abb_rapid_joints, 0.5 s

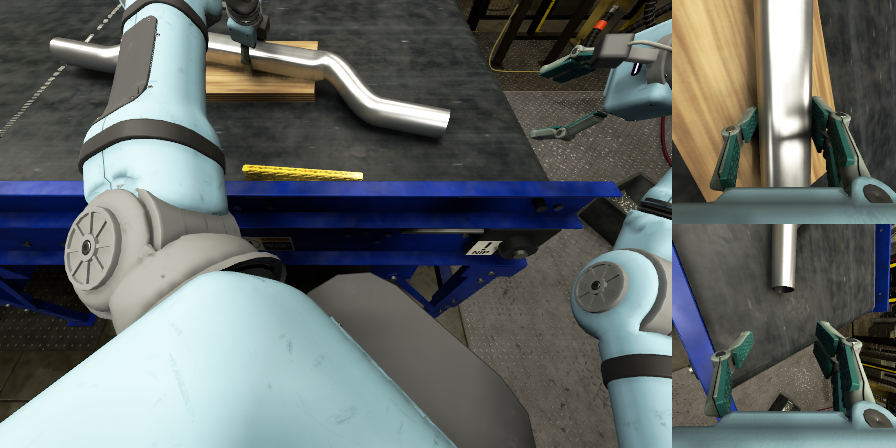R joints 74 -22 63 20 -104 84, 557 83 176, 33 58 -75, 69 40 61, 78. L joints -58 127 42 131 -41 -82, 438 721 65, 24 52 -82, 77 41 49, 63. Torso joints 269. Camera 69 49 435, 37 37 -85, 71 -71 0
T_ROB_R: MoveAbsJ [74.0,-22.4,63.3,20.3,-104.3,84.1], vmax, fine, tool0;
T_ROB_R: g_MoveTo 77.7;
T_ROB_L: MoveAbsJ [-57.9,127.4,41.9,130.8,-41.1,-82.0], vmax, fine, tool0;
T_ROB_L: g_MoveTo 63.0;
Set_torso [269.4];

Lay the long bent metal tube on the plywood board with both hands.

T_ROB_L: MoveAbsJ [-57.9,127.5,41.9,131.0,-41.2,-82.1], vmax, fine, tool0;
T_ROB_L: g_MoveTo 78.0;
